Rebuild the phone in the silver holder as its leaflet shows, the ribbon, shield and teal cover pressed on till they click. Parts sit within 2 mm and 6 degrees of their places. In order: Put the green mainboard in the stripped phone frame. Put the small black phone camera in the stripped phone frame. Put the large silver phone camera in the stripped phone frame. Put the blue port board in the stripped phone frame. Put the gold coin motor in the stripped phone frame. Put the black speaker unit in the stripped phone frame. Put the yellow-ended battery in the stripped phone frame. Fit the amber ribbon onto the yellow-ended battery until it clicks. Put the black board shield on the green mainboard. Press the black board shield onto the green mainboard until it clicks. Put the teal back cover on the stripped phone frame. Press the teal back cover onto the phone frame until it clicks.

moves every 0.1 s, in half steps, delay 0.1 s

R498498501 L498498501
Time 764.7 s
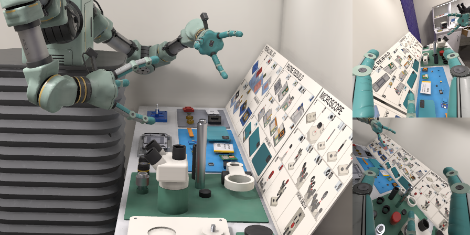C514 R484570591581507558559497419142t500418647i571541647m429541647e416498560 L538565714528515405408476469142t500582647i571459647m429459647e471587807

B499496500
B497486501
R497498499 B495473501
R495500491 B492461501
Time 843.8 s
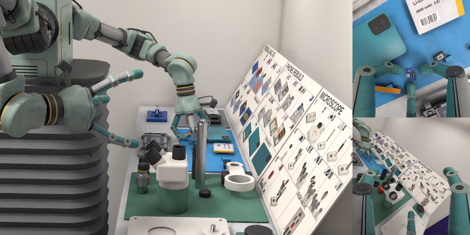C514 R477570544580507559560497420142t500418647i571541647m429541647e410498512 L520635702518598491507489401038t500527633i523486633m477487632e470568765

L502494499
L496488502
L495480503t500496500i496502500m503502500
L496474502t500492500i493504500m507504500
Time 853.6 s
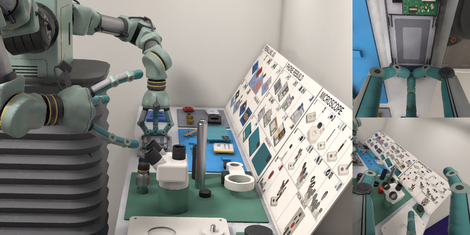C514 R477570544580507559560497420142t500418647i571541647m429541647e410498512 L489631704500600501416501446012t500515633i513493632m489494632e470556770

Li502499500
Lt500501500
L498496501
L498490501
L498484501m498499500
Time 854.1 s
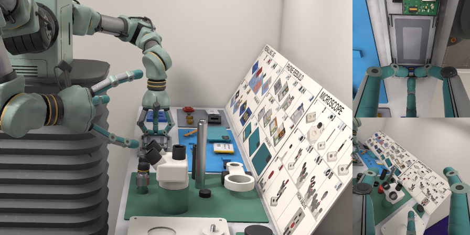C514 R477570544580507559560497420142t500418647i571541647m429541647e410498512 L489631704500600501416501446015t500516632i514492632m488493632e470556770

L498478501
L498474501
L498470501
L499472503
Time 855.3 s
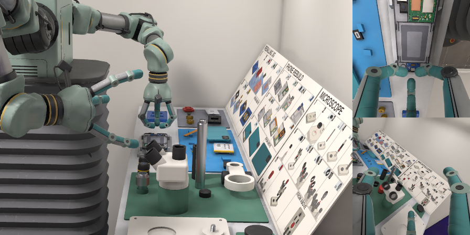C514 R477570544580507559560497420142t500418647i571541647m429541647e410498512 L492625700500600500417501444018t500517632i515491632m485491632e473553768

L560498426498486501500
L569498414500482500500
L574496407500482500500
L574496407499482498500
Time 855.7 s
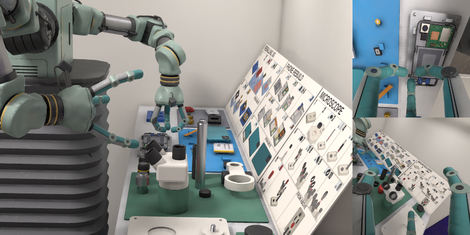C514 R477570544580507559560497420142t500418647i571541647m429541647e410498512 L502625689500600500422500438018t500517632i515491632m485491632e483555755

L571496413499482498500
L563498420499484498500e542516415
L555504433499486498500
L544510444499488498500
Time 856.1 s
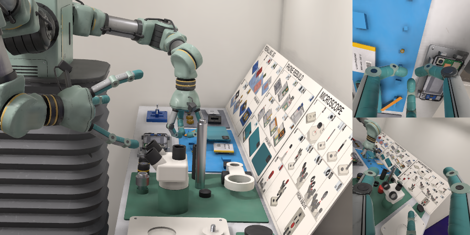C514 R477570544580507559560497420142t500418647i571541647m429541647e410498512 L513625675500600500428500431018t500517632i515491632m485491632e491557742

L531518460
L520522475499494498500
L509516488
hold
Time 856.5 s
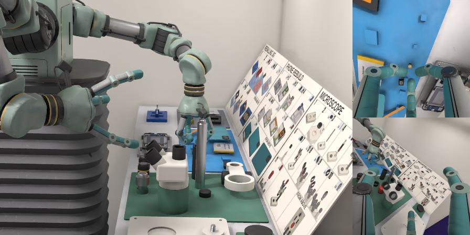C514 R477570544580507559560497420142t500418647i571541647m429541647e410498512 L518628670500600500431500428018t500517632i515491632m485491632e493559736

hold
L498500501
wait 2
L499508503
L500518504499500503500
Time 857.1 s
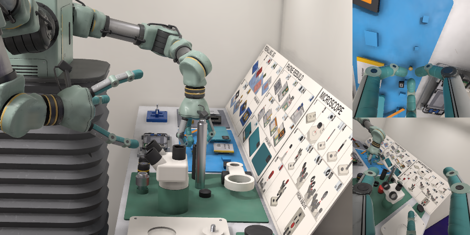C514 R477570544580507559560497420142t500418647i571541647m429541647e410498512 L518629670501600500431500428018t500517632i515491632m485491632e493560735

L500524504
L499524503
L498518501500500500500
L498512501
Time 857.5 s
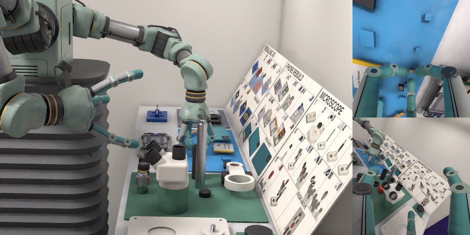C514 R477570544580507559560497420142t500418647i571541647m429541647e410498512 L518633670499600500431499428018t500517632i515491632m485491632e493562735

hold
hold
hold
Lt500495500i496502500m504502500
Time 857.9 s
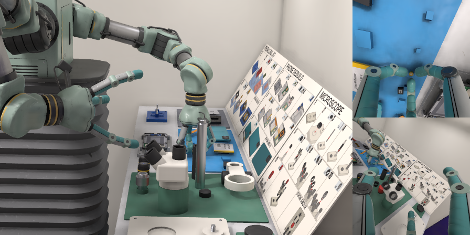C514 R477570544580507559560497420142t500418647i571541647m429541647e410498512 L518634670499600500431500428018t500517632i515491632m485491632e493563735

hold
Lt500495500i496502500m504502500
Lt500496500i496503500m504503500
Lt500496500i496503500m504503500
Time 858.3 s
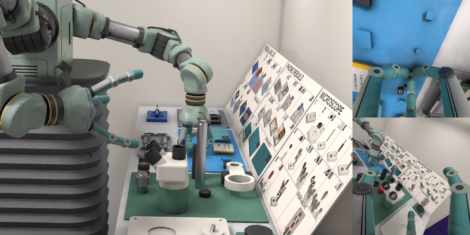C514 R477570544580507559560497420142t500418647i571541647m429541647e410498512 L518634670500600500431500428006t500510633i510494633m490494633e493563735

Lt500496500i496503500m504503500
Lt500500499i499501499m501501499
Lt500498498i496502497m504502497
Li496502496m505502495
